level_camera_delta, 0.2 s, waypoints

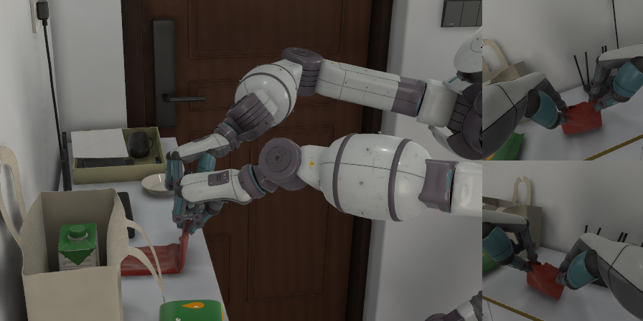R -116 620 1287, -19 86 -47, -94 -30 -18, 0, tips 22 47 154, 27 66 156, 9 56 78. L -98 619 1192, -35 89 28, 93 31 17, 0, tips 21 -48 154, 29 -66 156, 9 -56 78. Camera 1679, 1 37 93, 100 -1 0

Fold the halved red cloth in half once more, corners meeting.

R471501496503501487500t501521493i501480492m500499501 L472503497502500486501t502480493i498521492m500500500
